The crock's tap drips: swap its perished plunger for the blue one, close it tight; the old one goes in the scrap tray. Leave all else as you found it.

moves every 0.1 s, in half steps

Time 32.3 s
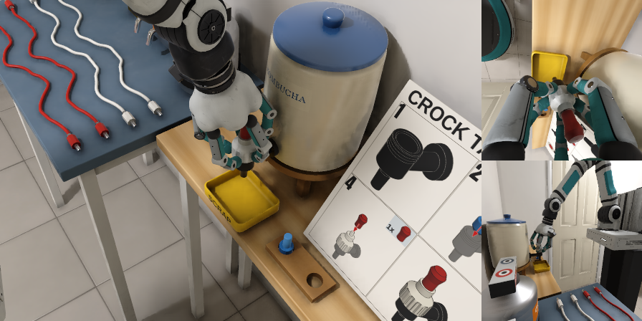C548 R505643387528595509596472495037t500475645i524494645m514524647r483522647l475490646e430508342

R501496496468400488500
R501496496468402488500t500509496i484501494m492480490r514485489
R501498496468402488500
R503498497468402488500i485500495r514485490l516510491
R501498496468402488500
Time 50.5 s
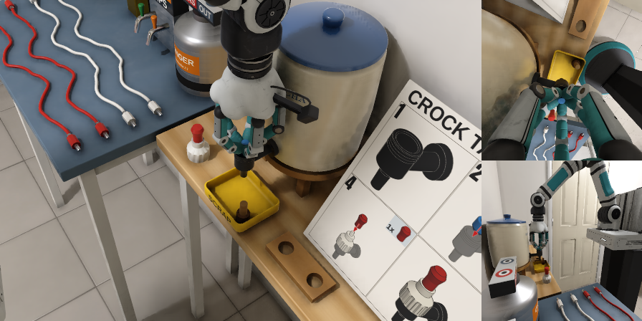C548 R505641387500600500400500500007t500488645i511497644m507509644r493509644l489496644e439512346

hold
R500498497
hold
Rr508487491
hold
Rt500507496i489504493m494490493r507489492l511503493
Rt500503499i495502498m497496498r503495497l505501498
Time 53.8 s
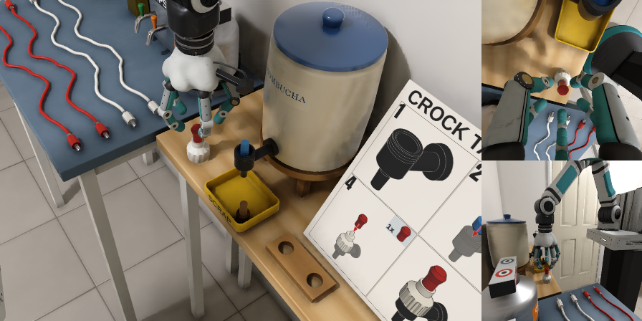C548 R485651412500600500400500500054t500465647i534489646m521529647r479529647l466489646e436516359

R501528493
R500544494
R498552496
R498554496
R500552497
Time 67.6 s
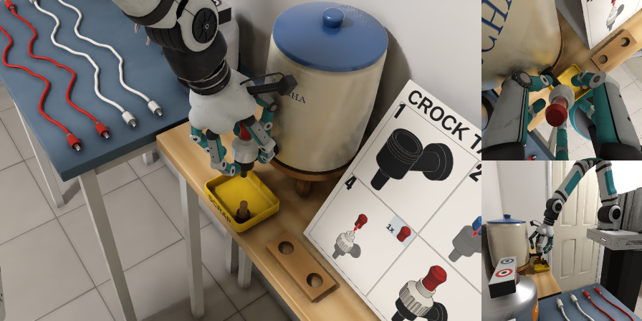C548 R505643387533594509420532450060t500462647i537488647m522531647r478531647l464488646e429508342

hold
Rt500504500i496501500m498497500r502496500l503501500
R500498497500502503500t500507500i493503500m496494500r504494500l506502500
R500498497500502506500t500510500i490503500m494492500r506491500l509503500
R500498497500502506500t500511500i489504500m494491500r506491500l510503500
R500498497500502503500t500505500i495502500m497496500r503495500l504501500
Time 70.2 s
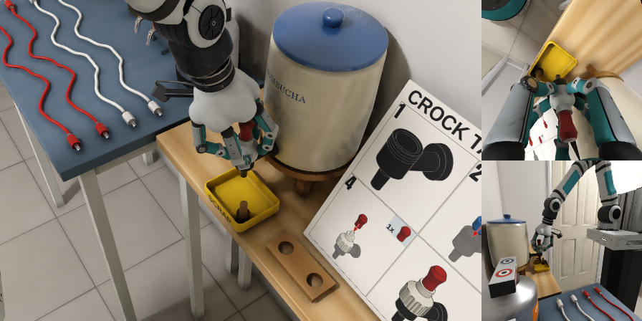C548 R504643387529596506593471523037t500476644i524493646m516522648r485524648l475495644e430508343

R500502497533596505500t500509497i487505493m485486489r509477487l518499492
R500502497533596505500
R500502497533596505500
R500502497533596505500i487508493r507478488l516499494
R500504497533598505500
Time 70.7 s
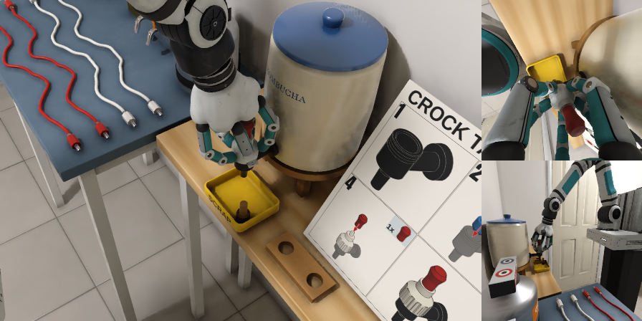C548 R505643387528596507572483433036t500474646i525491647m516523647r486522646l476493643e430508343

R500504497531596503500
R498504499527582502500i484509491r507481491l514502496
R497502500523564501500i483508490m487485489l513505496
R500502500516536500500
R500502500t500513494i481508489r508485493l512507495
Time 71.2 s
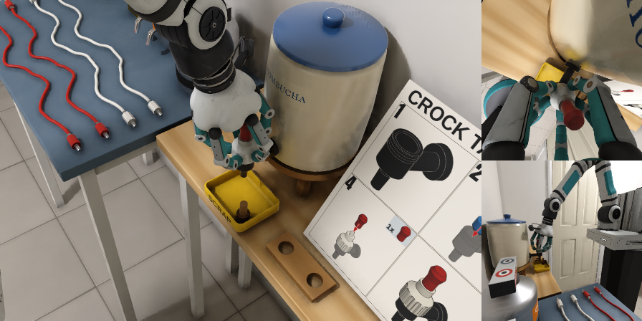C548 R505643387528596507524500403035t500473647i527492648m515522646r485518643l478489644e430508343

hold
R500502500503500497500m488485490r508486494l511508495
hold
Ri480507489l510509496
R498498499500500500500
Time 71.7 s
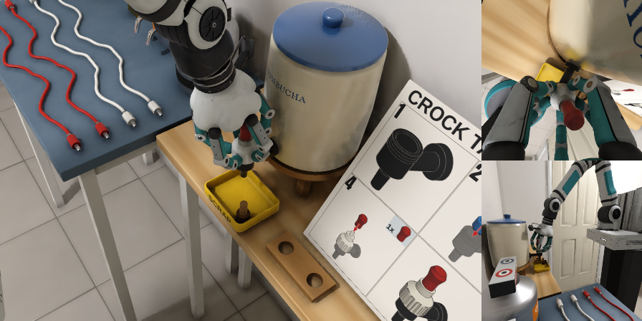C548 R505643387528596506522500403035t500473647i527491648m515522646r485519644l478490644e430508343

Ri479507488r507487495
hold
hold
R498498499500500500500
Rt500513494m488484490r508487495l509509496
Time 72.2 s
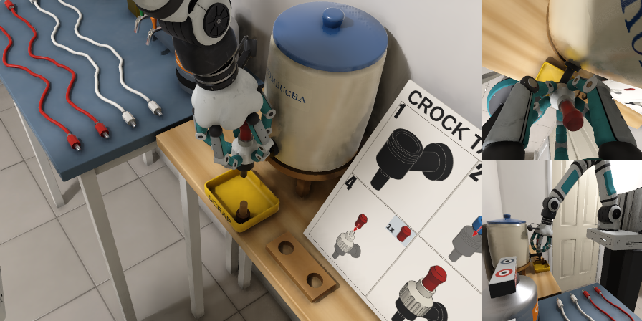C548 R505643387526596504521499402035t500474647i526491648m515522646r485519644l478491644e431509343

hold
hold
hold
R500502497504496493500t500507497i489504494m494491495r504493497l505505498
R498504499508494488500t500499500i500501500m499500500r500499500l501500500
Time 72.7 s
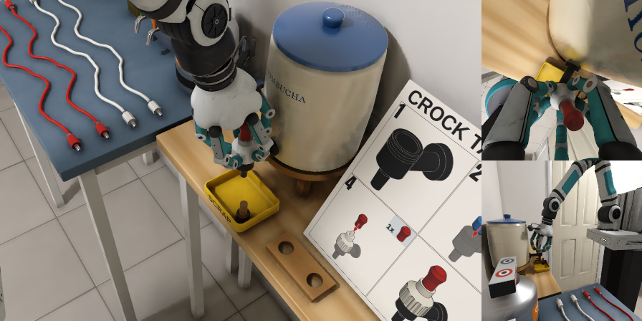C548 R505643387528596505522499402035t500474647i527491648m516521646r485519645l478491644e430508343

R498502499506494490500i501500500m500501500r500501500l499500500
R498502499504496493500t500499500r499500500
R501502498502496494500t500499500i500500499m500500499r499501500l498500500
R501500498500492497500m500500499
R501500498491472495500t500495500i504498499m502503500r498504500l495498501
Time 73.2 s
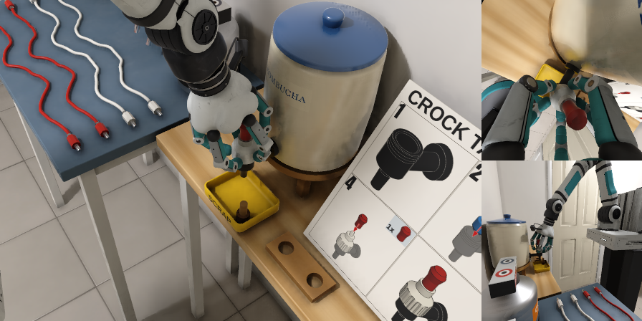C548 R505643387533594509529499404041t500471647i529491648m517524646r483521645l475490644e429508342

R501500498481446494500t500492500i508497499m505507500r495509501l488497502
R500500497474424493500t500491500m507508500r493512501l484497502
R500498497470412492500m504505500r495508501l490498501
R500498497468406491500m502502500r498503501l497500501
R500498497468404491500i500500499l502501500
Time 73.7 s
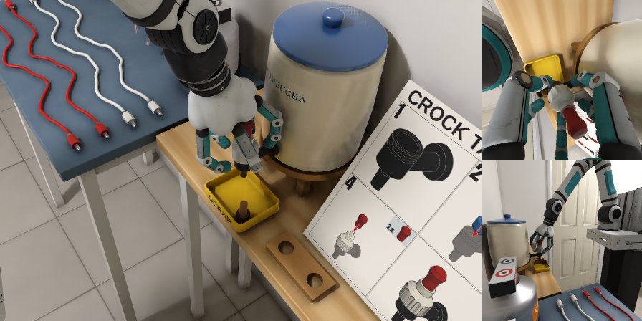C548 R505643387533594509586474457061t500462647i537488647m522531646r477532646l462487646e429508343

R498498496468406491500r501499500
R497498497468406491500
R498498499465406491500
R500498497465406491500
R500498497468404491500
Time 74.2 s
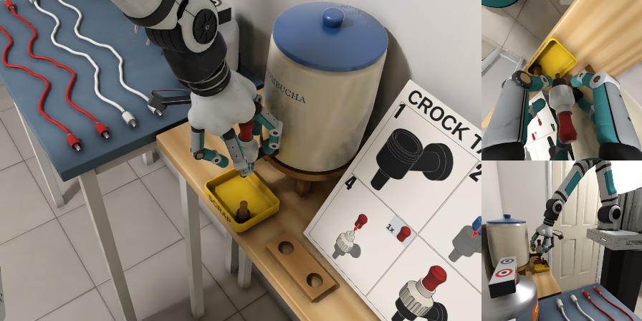C548 R505643387533594508585467541060t500462647i536488646m522531646r477531646l464488646e429508343

R498498496468404491500
R498498496467406492500
R500498497465406491500
R500498497467404490500
R497498497468404491500
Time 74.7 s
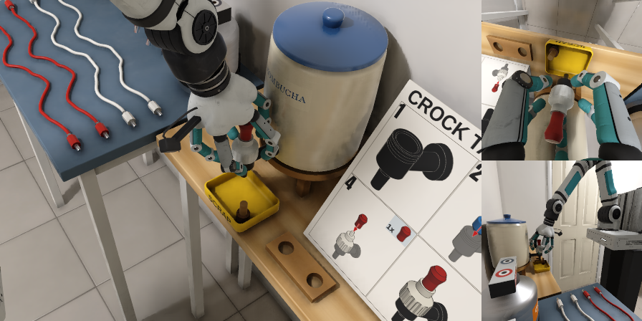C548 R505643387533594509504489599060t500462647i536488646m522531646r477531646l464488646e429508342

R500498497468406491500
R500500497468406491500
R500500497465406491500
R500498497465406491500
R498498499468404491500
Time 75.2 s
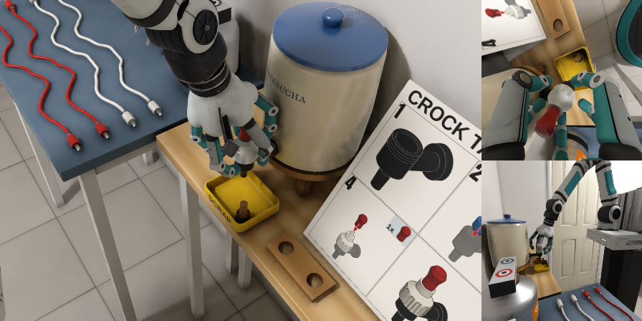C548 R505643387533594508430518569060t500462647i536488646m522531646r477531646l464488646e429508343

R497498497468404491500
R498498496468406491500
R500498497468406491500
R500498497468408491500
R498496499472420492500
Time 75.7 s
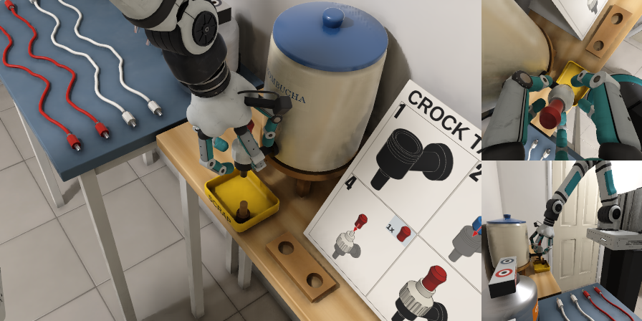C548 R505643387533594509410534472060t500462647i536488646m522531646r477531646l464488646e429508342

R498498499478438494500
R500498497487464497500
hold
hold
hold
Rt500504499i498501500m498498500r502498500l502501500
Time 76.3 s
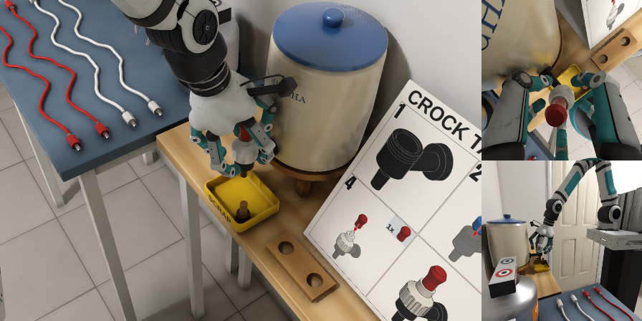C548 R505643387533594509419532450060t500462647i536488646m522531646r477531646l464488646e429508342

R500498497500502503500t500508499i495502500m496495500r504495500l506502500
R500498497500502506500t500511499i492503500m495492500r505493500l509503500
R500498497500502506500t500511500i490503500m494491500r506491500l510503500
Rt500500501i499500500m499498500r501499500l501500500
R498498496502506501500t500503498i495502497m497496497r503495497l505502497
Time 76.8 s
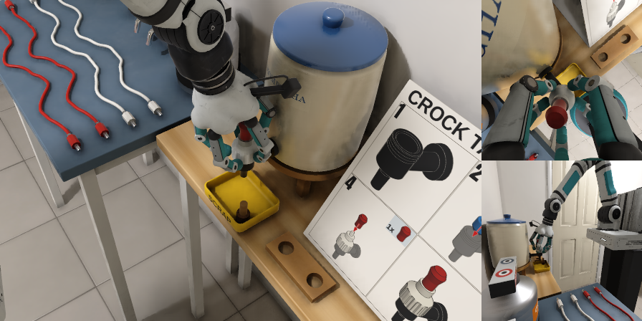C548 R505643387529595508417530452042t500471647i528491646m517524647r483524646l472491646e430508343

R498500496509528502500t500507495i490503494m494491494r506492494l510503494
R500498497517554504500t500512494i485505493m491487492r509487493l515505493
R498498496524576505500t500511495i487504494m492489494r507490494l512504494
R498496496529590506500i489504495m493490495r507491495
R497496497530596508500i490504496
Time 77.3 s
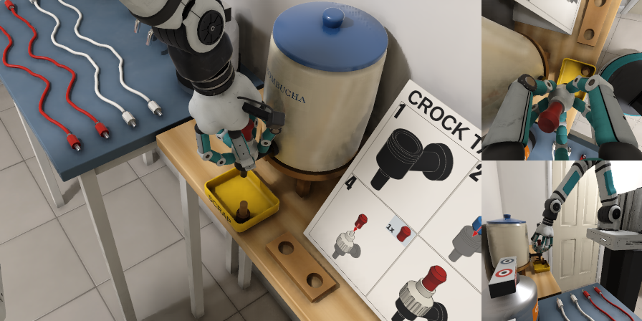C548 R505643387530595508406528518037t500472646i525491643m515521644r485521644l474492645e430508343

R497498497530596508500l513503494
R497498497530596508500i491504497
R497498497532596506500
R497498497532596506500t500509496i494505498m494491496r507489494l516501492
R500498497533596508500r507487493l517500492
